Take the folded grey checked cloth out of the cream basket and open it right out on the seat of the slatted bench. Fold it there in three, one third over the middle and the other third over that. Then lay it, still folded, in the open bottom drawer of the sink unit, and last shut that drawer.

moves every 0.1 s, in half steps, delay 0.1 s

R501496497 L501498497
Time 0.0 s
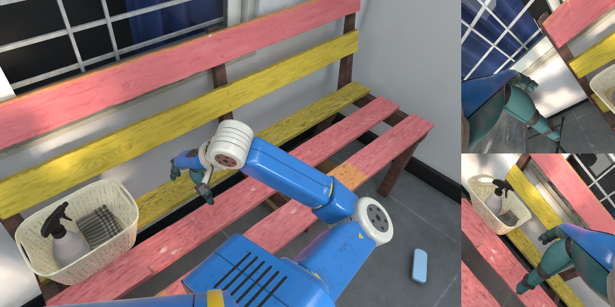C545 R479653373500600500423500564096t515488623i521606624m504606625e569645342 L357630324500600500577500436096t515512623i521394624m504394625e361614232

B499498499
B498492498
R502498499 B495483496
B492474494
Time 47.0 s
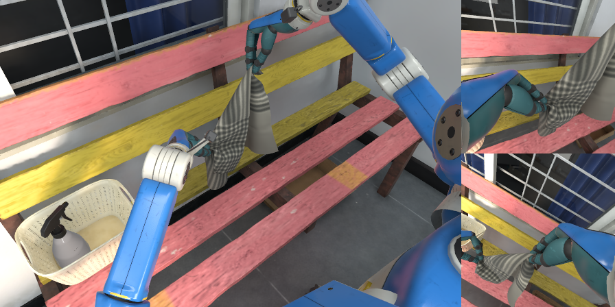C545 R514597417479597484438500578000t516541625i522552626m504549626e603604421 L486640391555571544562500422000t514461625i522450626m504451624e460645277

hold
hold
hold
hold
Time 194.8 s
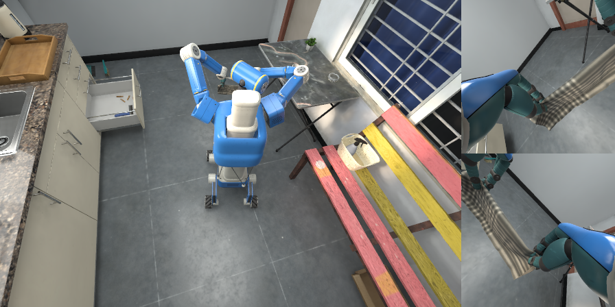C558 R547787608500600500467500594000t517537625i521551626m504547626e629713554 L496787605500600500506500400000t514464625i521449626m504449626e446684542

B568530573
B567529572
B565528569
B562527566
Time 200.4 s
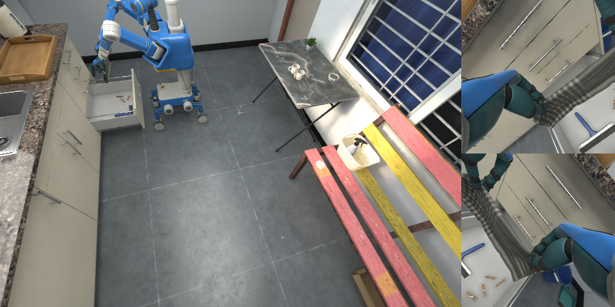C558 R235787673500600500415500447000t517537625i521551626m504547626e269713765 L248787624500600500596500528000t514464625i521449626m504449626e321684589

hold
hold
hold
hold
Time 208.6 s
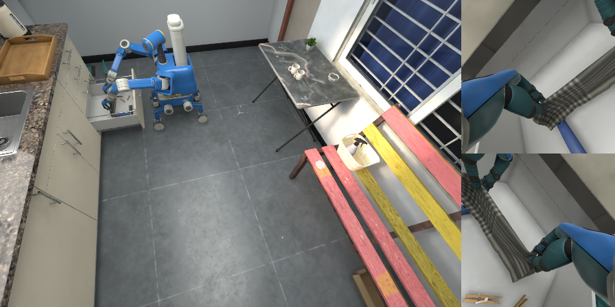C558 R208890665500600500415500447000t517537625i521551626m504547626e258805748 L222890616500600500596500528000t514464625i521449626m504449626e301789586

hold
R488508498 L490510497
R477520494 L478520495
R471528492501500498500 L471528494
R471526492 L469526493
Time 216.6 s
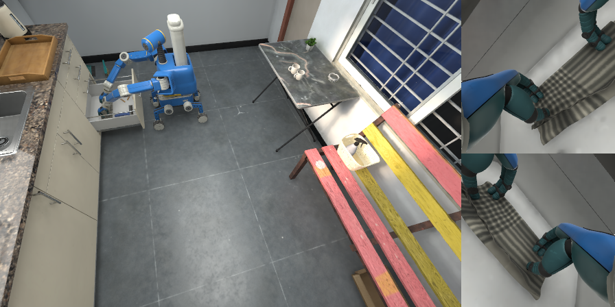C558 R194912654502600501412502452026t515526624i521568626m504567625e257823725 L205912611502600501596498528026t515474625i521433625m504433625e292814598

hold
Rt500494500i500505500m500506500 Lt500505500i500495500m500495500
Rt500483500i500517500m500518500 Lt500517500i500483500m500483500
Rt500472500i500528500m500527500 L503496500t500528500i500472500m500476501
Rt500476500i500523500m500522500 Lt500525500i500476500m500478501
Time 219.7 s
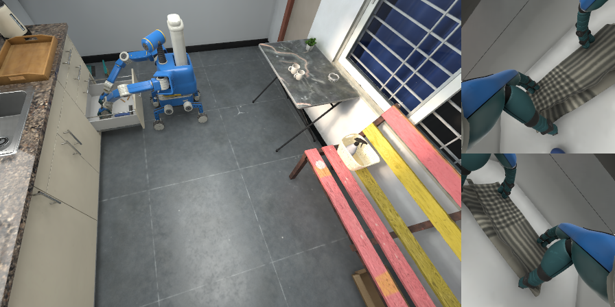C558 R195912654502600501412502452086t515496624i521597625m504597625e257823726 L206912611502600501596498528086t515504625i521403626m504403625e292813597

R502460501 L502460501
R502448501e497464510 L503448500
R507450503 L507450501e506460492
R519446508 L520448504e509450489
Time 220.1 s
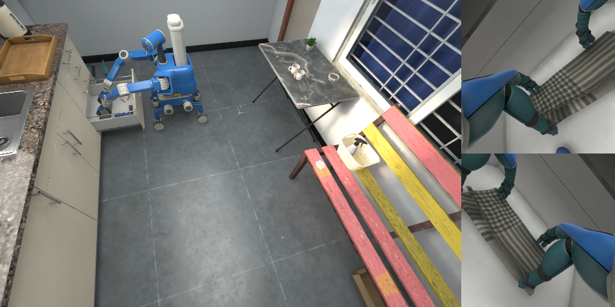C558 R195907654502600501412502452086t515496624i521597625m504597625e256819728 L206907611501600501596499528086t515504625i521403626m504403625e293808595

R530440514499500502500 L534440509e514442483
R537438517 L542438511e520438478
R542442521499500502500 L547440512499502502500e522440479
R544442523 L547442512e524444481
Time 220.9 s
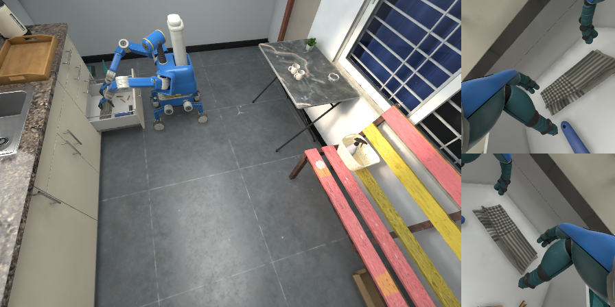C558 R207885661499600500412499453086t515496624i521597625m504597625e258801743 L220885615500600500596500527086t515504625i521403626m504403625e301785588

hold
R488512490t500505500i500493500m500493500 L494516498t500495500i500505500m501507501
R474530481500500497500t500512500i500487500m500487500 L485536493t500489500i500511500m501513501
R466542478i500488500m500488500 L480548489i500510500m500512500
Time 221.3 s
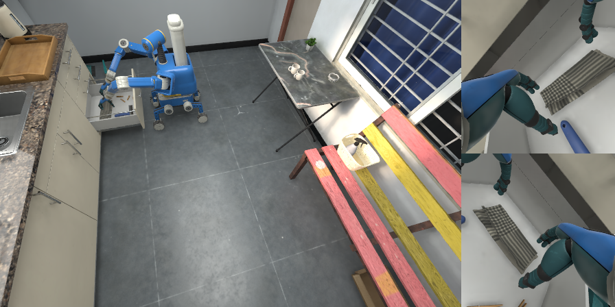C558 R206885660499600500412499452083t515497625i521595625m504595625e257801742 L220886615500600500596500527084t515503625i521404626m504404625e301786588

R467538481t500510500i500488500m500488500 L482544490t500491500i500510500m500512500
R468536479500500500500t500510500i500495500m500495500 L482542490500498500500t500491500i500510500m500505500
R468538479501502498500t500510500i500495500m500495500 L482544490t500491500i500504500m500505500
R468538479t500499500i500499500m500499500 L484544492501500498500i500504500m500504500e492552501
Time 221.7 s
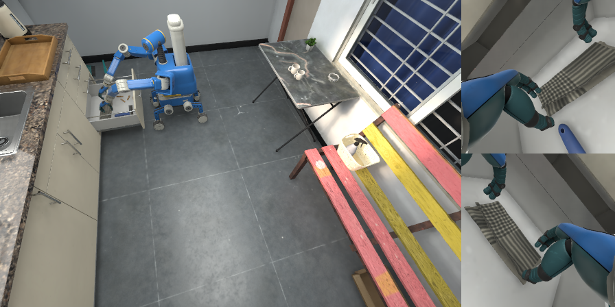C558 R200894656501600500412501452055t515511625i521580625m504581625e256809734 L216896613501600500596499528057t515491625i521418626m504419626e297795590

R471536482500500500500t500501500i500495500m500497500 L487542494t500498500i500503500e494554498
R477536487t500502500i500497500m500497500 L491540495t500501500i500502500m500501500e496544502
R484536492i500498500m500499500 L494536498t500496499i500504499m500502499e492536509
R491534495m500499500 L497528500t500498500i500501500m500500499
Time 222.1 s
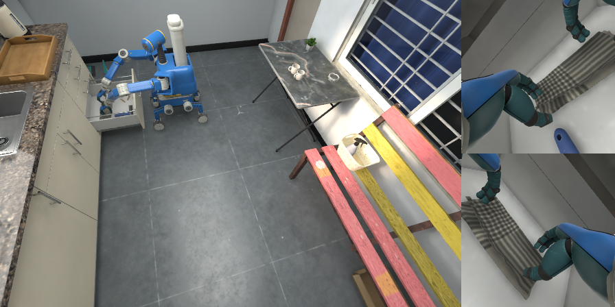C558 R194903652502600501412502453048t515514625i521576625m504578625e256818726 L213906612502600501596498528048t515486625i521422626m504423626e296805590

R494530498t500503500i500497500m500499500 L500522500t500499500
R498526499t500501500i501500500 L500518500i500499500m500499500
R500520500i500501500 L500514500
R500516500 L500506500
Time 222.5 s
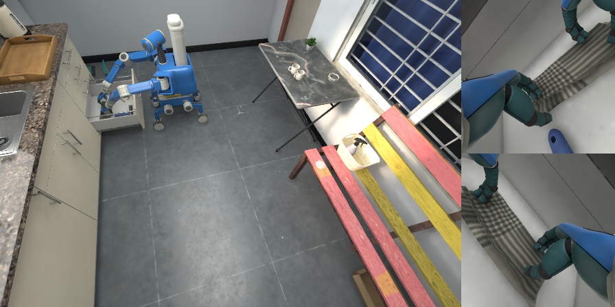C558 R192909651502600501412502453043t515517625i521575625m504577625e257823722 L212911611502600501596498528045t515484625i521423626m504423625e295810591

R500514500
R502508501
hold
hold
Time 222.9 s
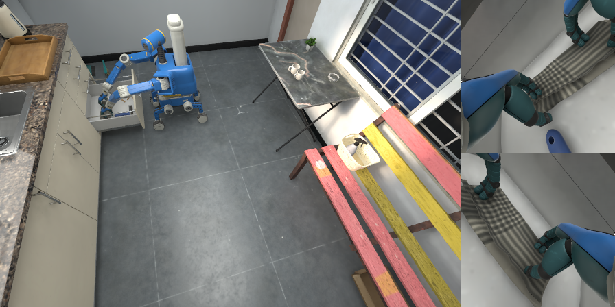C558 R192914651502600501412502453044t515517625i521577625m504576625e258826721 L212913611502600501596498528046t515484625i521423625m504423625e295811591

hold
R500502500 L504500501t500488500i500512500m500511501
R502506501 L507502501t500487500
R503506500 L509502502t500487500i500512500m500512500
L509500502t500497499i500502499m500502499
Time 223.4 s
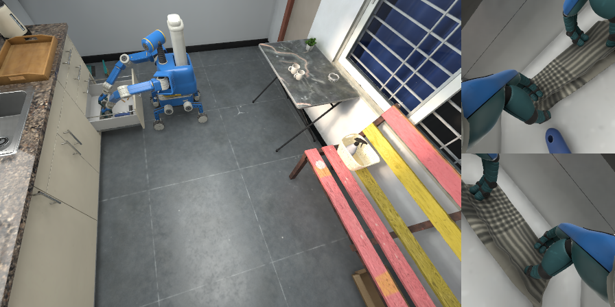C558 R192914651501600500412502453044t515517625i521576625m504576625e258826721 L213913612502600501596498528029t515476625i521432626m504431626e295811591

L509500502t501494498i500505499m500503499
Rm500501501 L507498501t500499500i500501500m500501500
L506498502t500496499i500504500m500503500
L506498502t500494498i500504499m500503499
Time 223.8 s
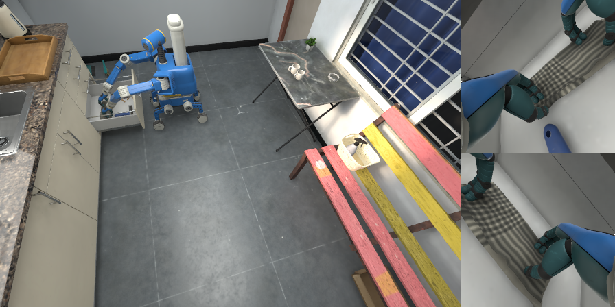C558 R192914651501600500412501453044t515517625i521576625m504576625e258826721 L214913612502600501596498528017t515469624i521437625m504435625e295811590

R503506503m500502501 L507498503t499500500i501500500m500501500
L507498501t500498500i500501500m500501500
L507498501t500504501i500498500m500499500
Rt500500499 L507498501t501498500i500502500m500501500
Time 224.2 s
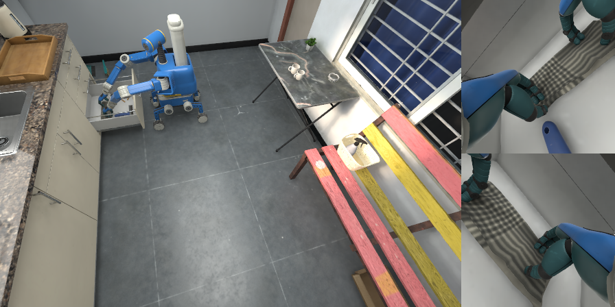C558 R192914651501600500412501453044t515517625i521576625m504576625e258826721 L216913612502600501596498528013t515466623i521439625m504437625e296810590

L507498503t500501500i500499500
Ri501501501m501503501 L506500502t500496500i500502500m500502500
L504500501t500494498i500504499m500503499
hold
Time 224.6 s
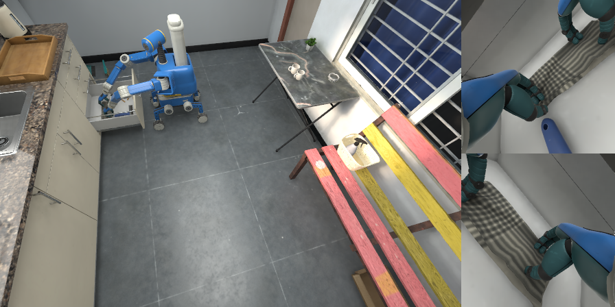C558 R192914651501600500412501453043t515517624i521576625m504576625e258826721 L217913613502600501596498528013t515466623i521439625m504438625e296810589

Lt500504501i500497501m500499500
Rt500500501
Ri500502500
Rm499502501 Lt500503501m500500501
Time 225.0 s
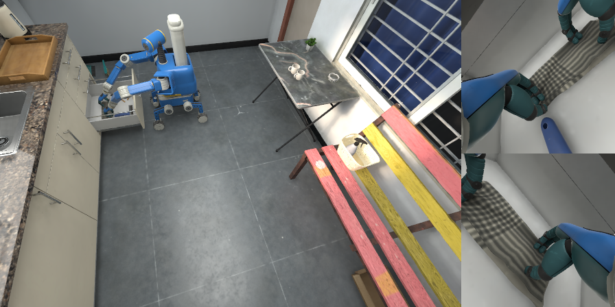C558 R192914651501600500412501453044t515517624i522576626m505576625e258826721 L217913613502600501596498528011t515465623i521439625m504438625e296810589

hold
L500500500
hold
Ri500502500
hold
Rt500500499m500503500
R503498503 L502490501
R503482503i499502500e497482500 L502474501e502480501
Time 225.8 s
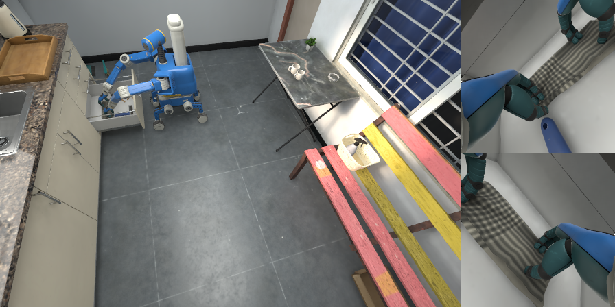C558 R192914651501600500412501453044t515517625i521576625m504576625e258826721 L217913613502600501596498528015t515468624i521438625m504438625e296810589

R502466501 L500458500e503466500
R502454501t500500501i500499500m500499500 L500450500
R508454506m500498500 L506448499
R518450510 L512440502
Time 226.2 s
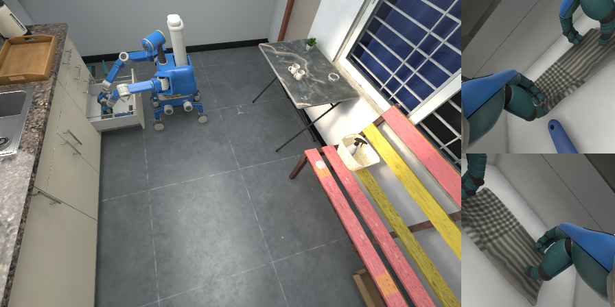C558 R192908652502600501412502453046t515517624i521578625m504578625e257822723 L217906613502600501596498528015t515468624i521438625m504438626e297804588

R529444518i500499500m500498500 L516430505499500502500
R539440524m500499500 L519426508e517446488
R546440529 L521426506500500503500e519440492
R547440531 L522426505e522442492
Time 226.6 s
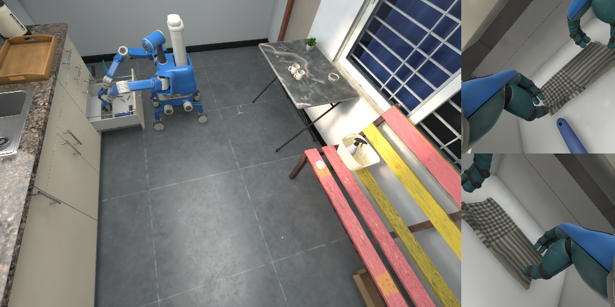C558 R197898655501600501412502453044t515517625i521577626m504576625e256812731 L220894614501600500596499528015t515468624i521438625m504438626e300794585

R547440531 L518442507e519460492
R548440529500500500500 L507470503
R538452523 L503492500
R520476514
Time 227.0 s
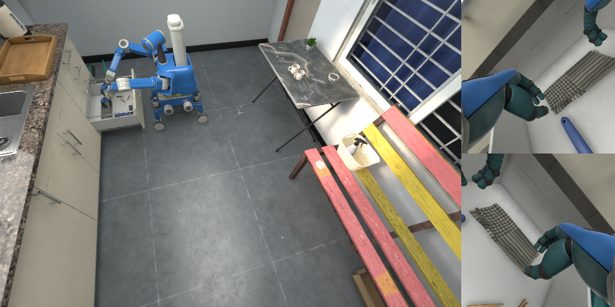C558 R208885662501600500412501453044t515517625i521576626m504576625e257802743 L223883615500600500596500528015t515468624i521438625m504438626e304785584

R506492502
hold
hold
R500496500 L500494500
R500486500e499484494 L500484500e499490502
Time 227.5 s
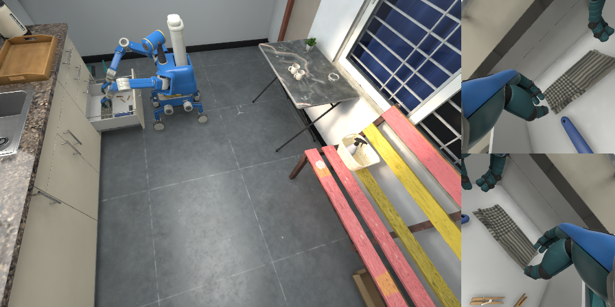C558 R209883663501600500412501453044t515517625i521576626m504576625e258799746 L223883615500600500596500528015t515468624i521438625m504438626e304785584

R500472500e499470494 L500470500e499476502
R501456498e500462497 L502458501e499464502
R502448501e500458500 L502450501e500458500
R502448501e500456500 L503448500e500456500
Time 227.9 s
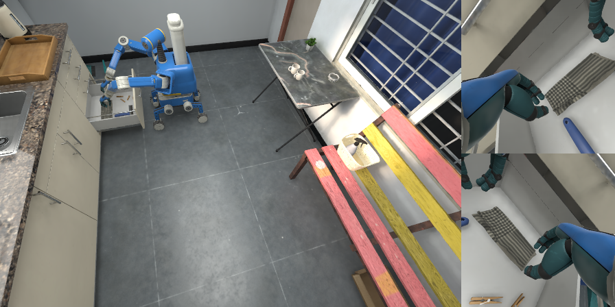C558 R209878663501600500412501453044t515517625i521576626m504576625e258794745 L223878615500600500596500528015t515468624i521438625m504438626e304781584

R500448500e500456500 L501448498e500456500
R501454498e498460499 L500454500e499460502
R500458500e498462499 L500458500e497462500
R502454501e498458499 L502454501e497460500
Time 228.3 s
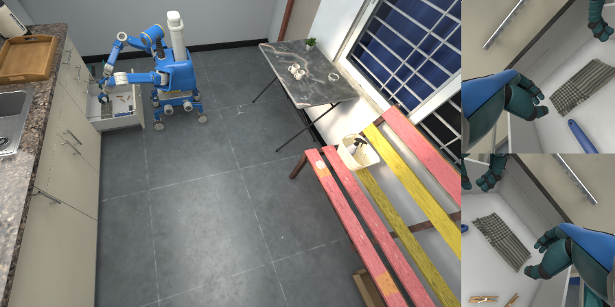C558 R209869663501600500412501453044t515517625i521576626m504576625e258785745 L223869615500600500596500528015t515468624i521438625m504438626e305771584

R502450501e500454497 L502450501e499456502
R502452501e500456497 L502452501e499458502
R500458500e500462497 L503458500e497462500
R500456500e498460499 L501456498e497460500
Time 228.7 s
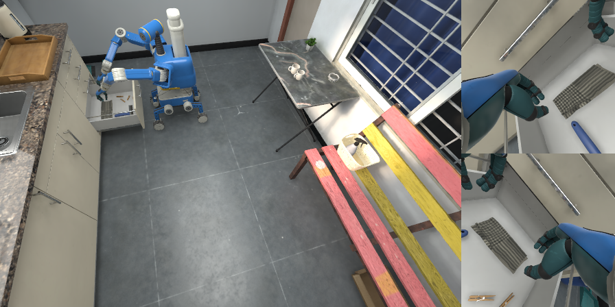C558 R209859663501600500412501453044t515517625i521576626m504576625e259775745 L223858615500600500596500528015t515468624i521438625m504438626e305762584

R501452498e500456497 L500452500e497458503
R503454500e500460497 L500454500e497460503
R503458500e498464499 L502460501e496464502
R502468501e498466496 L502466501e493468502
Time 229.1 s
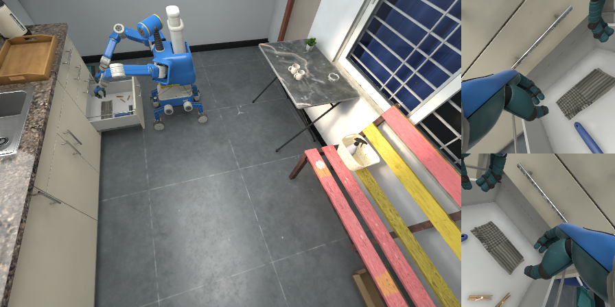C558 R209850663501600500412501453044t515517625i521576626m504576625e258766745 L223849615500600500596500528015t515468624i521438625m504438626e304753584

R500478500e498476496 L502478501e495478503
Le496494502
L501498498
hold
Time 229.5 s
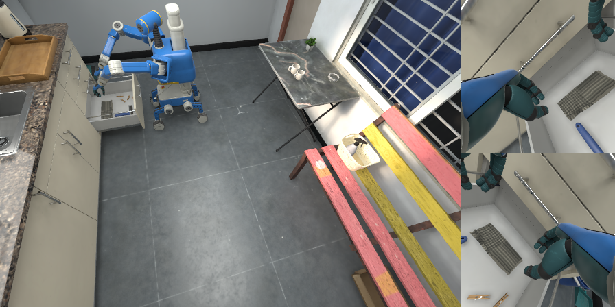C558 R209846663501600500412501453044t515517625i521576626m504576625e258761745 L223845615500600501596500528015t515468624i521438625m504438626e304748584

hold
hold
R538476500500508500500t500506500i500495500m500495500 L530476478
R576458502500514500500 L559454455
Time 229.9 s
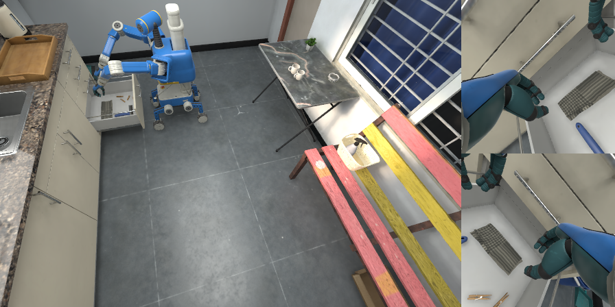C558 R209846663501600500412501453044t515517625i521576626m504576625e258761745 L223845615500600500596500528015t515468624i521438625m504438626e304748584

R597444501500518503500i500495500m500495500 L575440442
R597448501500518503500t500505500i500494500m500495500e511464512 L577442444e576454448
R595452500500518500500t500505500i500495500m500495500e510462503 L574446444498500499500e582460450
R594456502500518500500t500506500i500494500m500495500e508466496 L574444447e589480441
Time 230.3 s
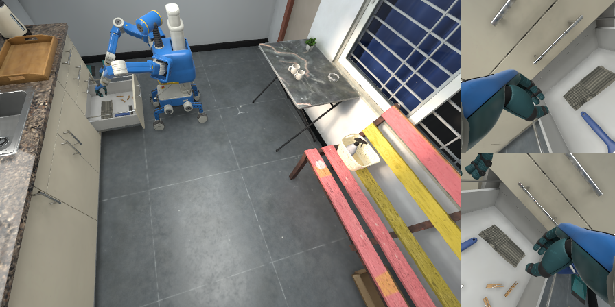C558 R226837663500600500407500463032t515523625i521570626m504570625e260755749 L237835605499600500596500528015t515468624i521438625m504438626e318739573

R598464500503514497500t500506500i500494500m500495500e505474491 L574444444e598490440
R601476497503506493500t500506500i500494500m500495500e501480486 L574446444e601490448
R602488495503502490500t500506500i500494500m500495500e501484480 L573446446e606504449
R603496496503500490500t500506500i500494500m500495500e499488473 L575444445
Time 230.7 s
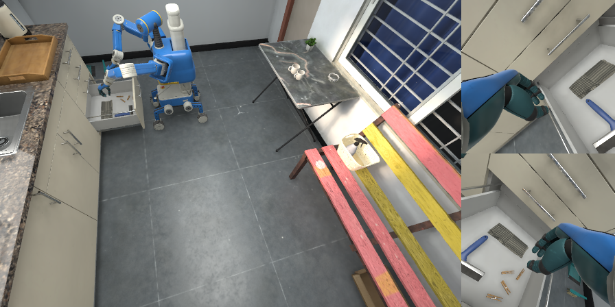C558 R246830664502600500404502472018t515531625i521563626m504564625e262749748 L252824594499600500596501528015t515468624i521438625m504438626e338736561

R605498495503500490500t500506500i500494500m500495500e495492468 L574446444
R605498495503500490500t500506500i500494500m500495500e495494462 L567448449
R602502498503500490500t500506500i500494500m500495500e494496457 L544466468
R599510498503500490500t500506500i500495500m500494500e493502448 L517486488
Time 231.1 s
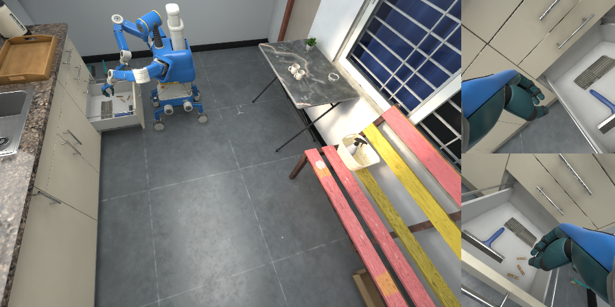C558 R268830663508600502404509472004t515538625i521556626m504558626e261747742 L267814583499600500596501528015t515468624i521438625m504438626e362738554

R594522499502500491500t500504499m500494499e491514438
R590532501502500494500t500505498i500495498m500499499e489522432
R563528502501500496500t500507498i500494498m500499499
R537520502t500506499i500496499m500501500
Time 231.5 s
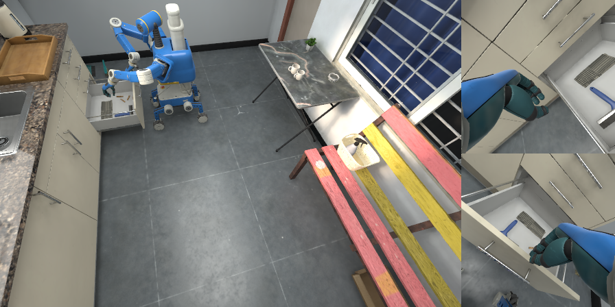C558 R288834663514599504405514473000t515541625i521552626m504552625e260749730 L269812581500600500596500528015t515468624i521438625m504438626e365739553

R523514503t501506498
R522512502t501505498i499499499
R522512502
R523514500t501505499i499496499m500499500e504492470
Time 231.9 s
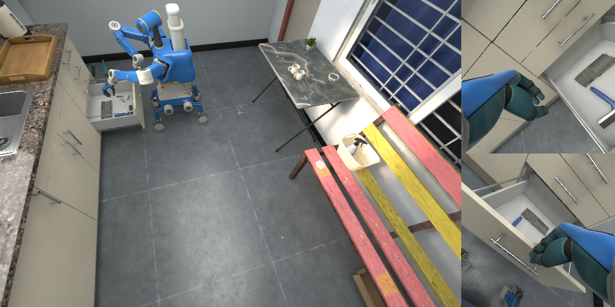C558 R294838664515599504405515473000t514542625i522551626m504552625e259752724 L269812581500600500596500528015t515468624i521438625m504438626e365739553

R527514496500498497500t501505499i500496499e536418434
R524514499e575360401
R526530506500502500500t501503499i500496499e569404396
R532550508502502501500i500497499e533496411
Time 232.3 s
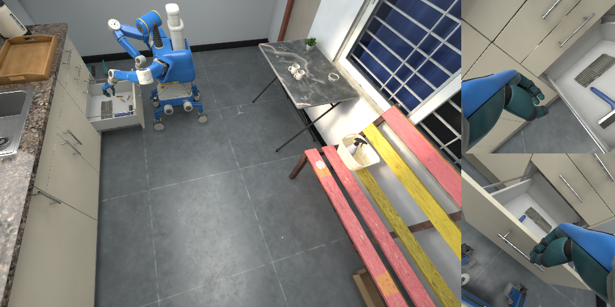C558 R299841663516599504406517472000t514543625i521552626m504552625e266739711 L269812581500600500596500528015t515468624i521438625m504438626e365739553

R527562504500500503500e503554430
R516562503498500506500e494568444
R509564502497500507500e488578457
R504566501498500506500t501503498m500501500e479598478
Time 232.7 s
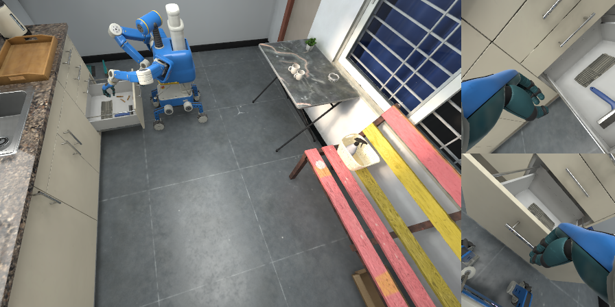C558 R304852664514599505405515473000t514542625i522551626m504552625e271743695 L269812581500600500596500528015t515468624i521438625m504438626e365739553

R502568501498500506500i500499499e469612500
R502562501498500506500t501504498e473612511
R502540501498500506500t501505498i500499499m500499499e485576509
Rm500499500
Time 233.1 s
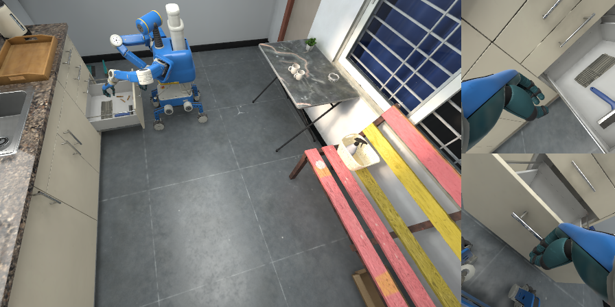C558 R305866664510599503404511472000t514541624i522550625m504553625e266765693 L269812581500600500596500528015t515468624i521438625m504438626e365739553

R502498501
Rt501505499
hold
hold
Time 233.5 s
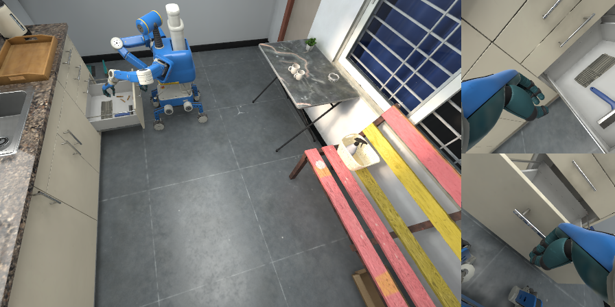C558 R305870664508600502404508472000t514540624i522549625m504552625e265769693 L269812581500600500596500528015t515468624i521438625m504438626e365739553

Ri500501500 L502496501
R500498503t501504499 L502494501
Ri500502500
hold
Rt500504498
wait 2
Ri501501500
R491498498t501504499e493500512
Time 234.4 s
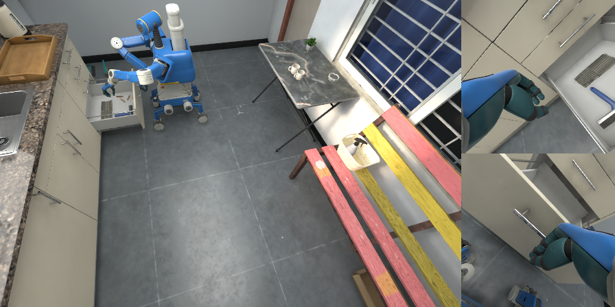C558 R305870664508600503404508472000t513541624i521549625m504552625e265769694 L269812581500600500596500528015t515468624i521438625m504438626e366739553

R475500493499500502500e487510528
R460500488497500503500e483512540
R449502487499500504500e485496534
R439502484498500506500
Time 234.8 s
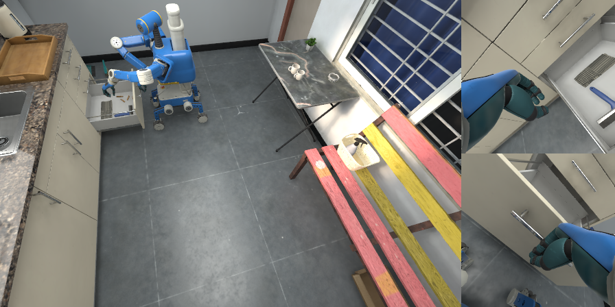C558 R301870663507600502404507472000t514540624i522549625m504547623e263770698 L269812581500600500596500528015t515468624i521438625m504438626e365739553

R436502484498500509500
R431502483497500510500
R427502482496500512500e496484515
R420502481496500512500e498482512
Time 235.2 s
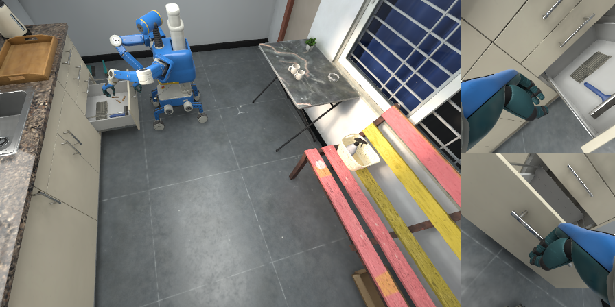C558 R289870659501600501404501472000t514540624i522548625m504548624e261768702 L269812581500600500596500528015t515468624i521438625m504438626e365739553

R420500481496500512500
R420500481496500512500
R420500481497500513500e498494509
R420500481497500513500e499492504
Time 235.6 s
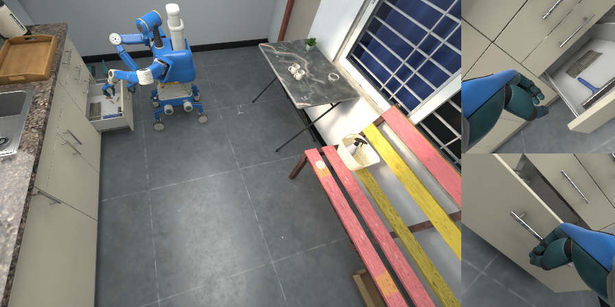C558 R273871655493600498404492472000t514540624i522548625m504548624e261766705 L269812581500600500596500528015t515468624i521438625m504438626e365739553

R420498481496500512500
R420498481496500512500
R421498483497500513500e498504506
R424498482497500513500e499506502
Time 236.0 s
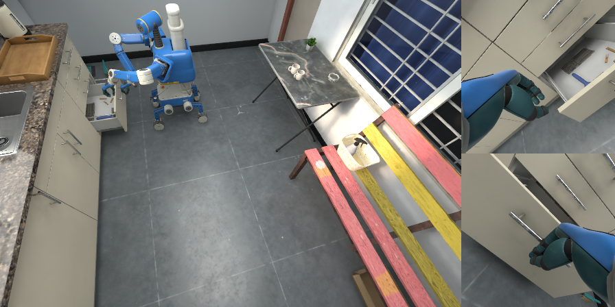C558 R258871650484599495405484473000t514540624i522548625m504548624e260765706 L269812581500600500596500528015t515468624i521438625m504438626e365739553

R427498482497500510500e499506502
R430498484497500510500e499510502
R430498484497500510500e496518512
R431496483497500510500e493526518
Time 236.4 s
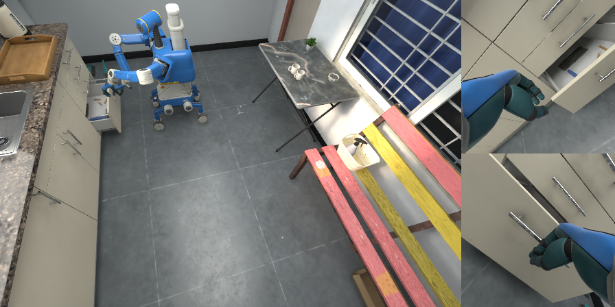C558 R243871646477597493407476473000t514540624i522548625m504548624e260767706 L269812581500600500596500528015t515468624i521438625m504438626e365739553

R430496484497500510500
R430496484496500512500
R430496484496500512500
R431496483497500510500e502514491
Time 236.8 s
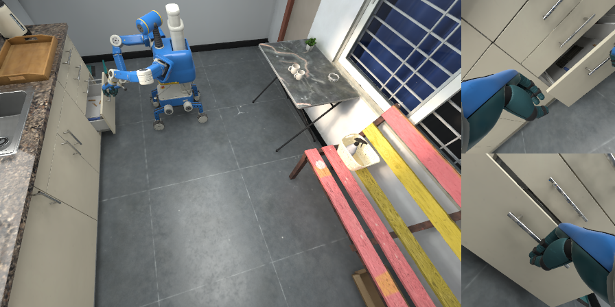C558 R230872643470595492409469473000t514540624i522548625m504548624e259772708 L269812581500600500596500528015t515468624i521438625m504438626e366739553

R430496484497500510500e503514487
R431496483497500510500e504520488
R431496483496500512500e503526493
R445494489e503520487
